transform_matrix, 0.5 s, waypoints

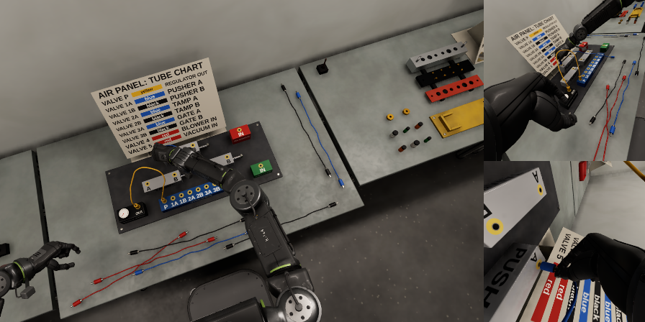R 720 13 108, 68 -11 -73, 17 98 2, 0, tips 12 33 106, 14 44 106, 5 36 62, -8 34 55, -18 33 50. L 401 330 269, -24 -35 -91, -82 57 0, 14, tips 13 -21 104, 13 -58 105, 6 -37 63, -8 -34 55, -18 -33 50. Base. Camera 186 -123 1220, 33 -11 -94, -34 -94 -1
right matrix: -0.714 0.173 0.678 0.720 0.137 0.985 -0.107 0.013 -0.687 0.017 -0.727 0.108; gripper: 0.000; thumb: 0.012 0.033 0.106; index: 0.014 0.044 0.106; middle: 0.005 0.036 0.062; ring: -0.008 0.034 0.055; little: -0.018 0.033 0.050
left matrix: -0.521 -0.819 -0.239 0.401 -0.743 0.573 -0.346 0.330 0.421 -0.003 -0.907 0.269; gripper: 0.014; thumb: 0.013 -0.021 0.104; index: 0.013 -0.058 0.105; middle: 0.006 -0.037 0.063; ring: -0.008 -0.034 0.055; little: -0.018 -0.033 0.050
base: 0.000 0.000 0.000

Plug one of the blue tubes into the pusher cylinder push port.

right matrix: -0.714 0.173 0.678 0.720 0.137 0.985 -0.107 0.013 -0.687 0.016 -0.727 0.102; thumb: 0.016 0.063 0.092; index: 0.020 0.015 0.090; middle: 0.005 0.036 0.057; ring: -0.008 0.034 0.051; little: -0.017 0.034 0.047
left matrix: -0.521 -0.819 -0.239 0.401 -0.743 0.573 -0.346 0.329 0.420 -0.002 -0.907 0.269; little: -0.017 -0.033 0.050
